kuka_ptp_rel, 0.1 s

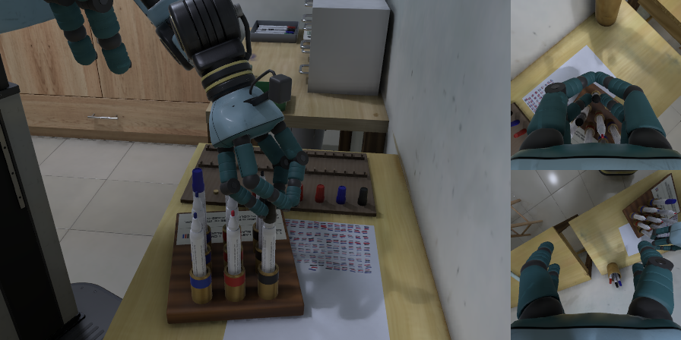R joints 92 37 -66 78 86 -115 -49, 536 -222 1137, 0 0 -100, 0 100 0, 112, tips 19 -66 131, 19 66 131, -19 66 131, -19 -66 131. L joints 41 8 -45 89 17 -81 120, 597 10 930, 56 -16 -81, -28 -96 0, 0, tips 19 4 130, 19 -6 130, -19 -12 130, -19 13 130. Torso joints 723. Base. Camera 822 -383 1241, -47 72 -51, 84 55 0

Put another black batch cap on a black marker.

R: PTP_REL {A1 0.01, A2 -0.08, A3 -0.04, A4 -0.16, A5 -0.04, A6 0.02, A7 -0.09}
L: PTP_REL {A1 -0.15, A2 -0.06, A3 -0.06, A4 -0.40, A5 -0.12, A6 0.45, A7 -0.05}
